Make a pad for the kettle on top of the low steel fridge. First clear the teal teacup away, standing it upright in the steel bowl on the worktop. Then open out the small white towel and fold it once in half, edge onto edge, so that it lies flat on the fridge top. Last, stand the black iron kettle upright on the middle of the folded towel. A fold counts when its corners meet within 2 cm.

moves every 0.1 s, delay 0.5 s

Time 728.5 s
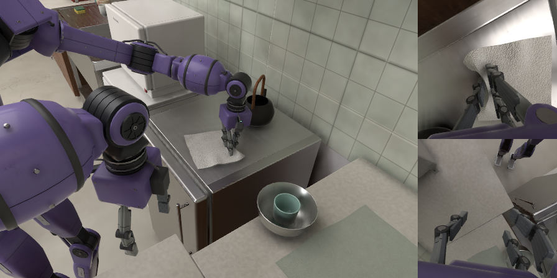C539 R467618337500600500521500598088e407554278 L519676462494600498405493469006e443603489

L488486498504500489500
L485479497505500486500
L484478495505500484500
L483481495505500484500
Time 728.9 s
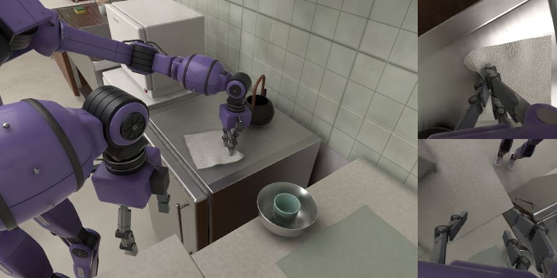C539 R468618337500600500521500598088e407554278 L518675462495600499405495469004e442603491

L485485496505500484500
L487488496505500485500
L487491496505500486500e482507511
L488493496505500485500e479516506
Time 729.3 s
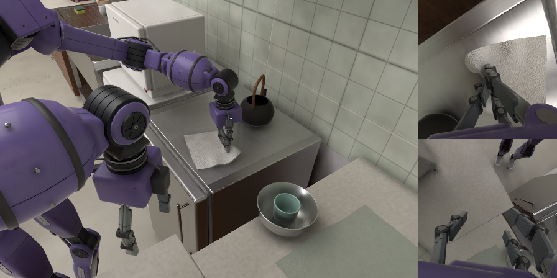C539 R468618337500600500521500598088e407554278 L513668461513599505406514469004e432603504

L487496496505500484500e474526502
L486498496505500484500e470532497
L486503497506500484500e468533494
L487506497506500484500e468531492
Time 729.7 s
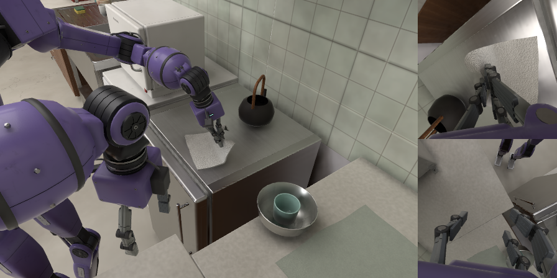C539 R468618337500600500521500598088e407554278 L506661459539591513414542472004e423604512

L487512496505500485500e466531491
L487515496505500485500e464531488
L487519496505500486500e462531485
L487523497505500487500e462529483
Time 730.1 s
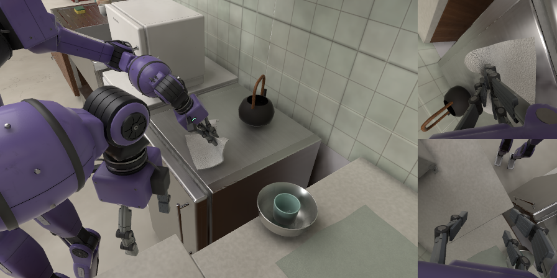C539 R468618337500600500521500598088e407554278 L500659457558579519425561475003e410616511

L490522497504500490500e466524482
L493517498503500493500e472519483
L497510499e484510490
hold
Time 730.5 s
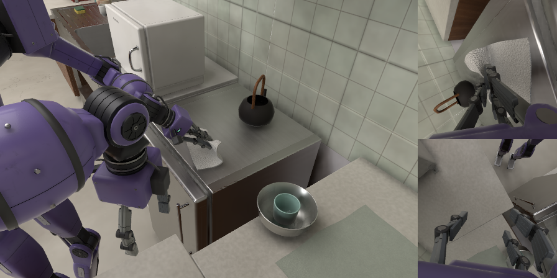C539 R468618337500600500521500598088e407554278 L495664456574562524441578480003e395629506

hold
L500501500500500500500
hold
hold
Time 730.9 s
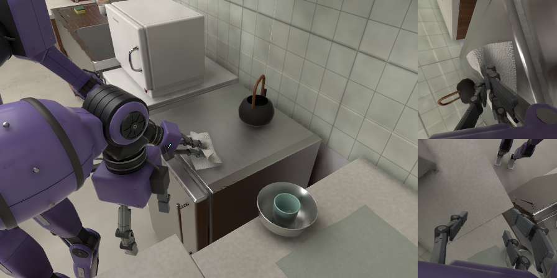C539 R468618337500600500521500598088e407554278 L491673455582550527452586485003e383637500

L500500500500500500527
hold
hold
hold
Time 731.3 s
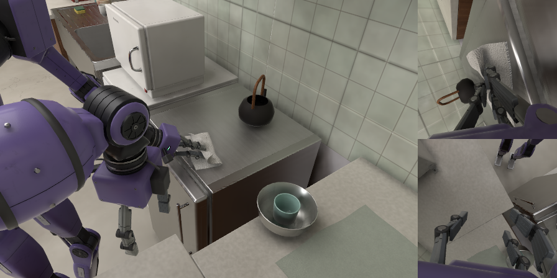C539 R468618337500600500521500598088e407554278 L491673455582550527452587485003e383637500

hold
hold
hold
hold
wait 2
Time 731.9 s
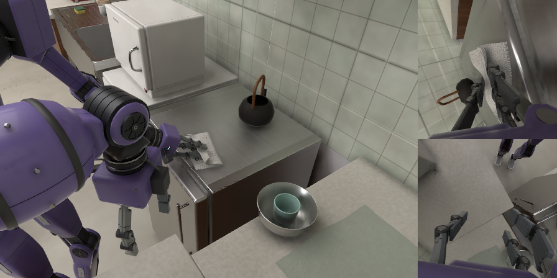C539 R468618337500600500521500598088e407554278 L491672455582550527453587485030e383637500

L498500499
L492496498e487506494
L486492496e477511488
L482489494e474511486
L482486494499500502500e477510485
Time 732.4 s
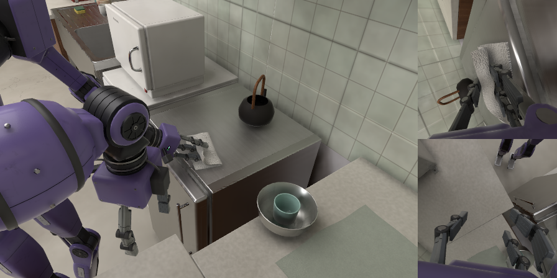C539 R468618337500600500521500598088e407554278 L491673455582550527452587485029e383637500

L484481495497499508500e486510483
L487477497495499516500e507507487
L493473497493500522500e532502492
L496473497492500525500e547499491
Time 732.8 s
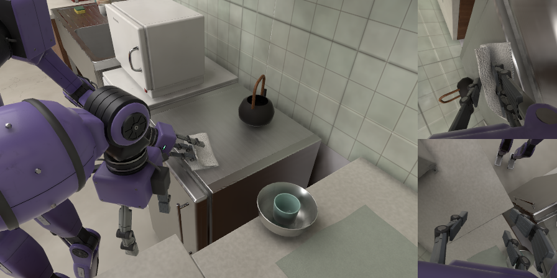C539 R468618337500600500521500598088e407554278 L485670453582550527452586485030e375641496

L496473498492500525500e552496489
L496477498493500522500e549492493
L497483498495500516500e537492495
L499489499497500510500e523495495
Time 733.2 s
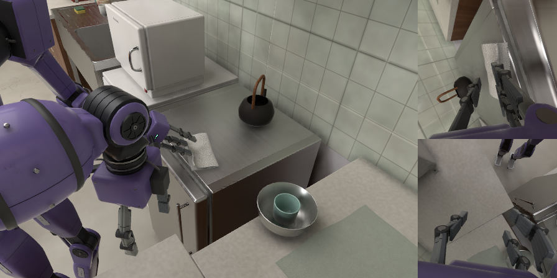C539 R468618337500600500521500598088e407554278 L479660451569569523435572478030e377644491

L500495500e511498497
hold
L500499500500499500500
hold
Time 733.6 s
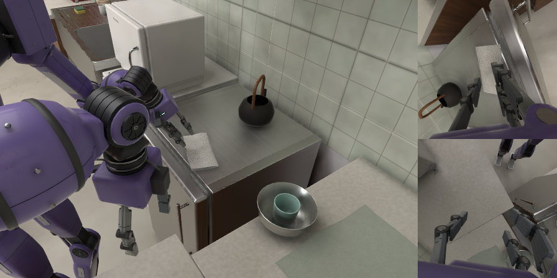C539 R468618337500600500521500598088e407554278 L478650450544589514416546472030e396641487

hold
R500500500 L504505503499501504510
L509511506498502508500
L514517510497504512500
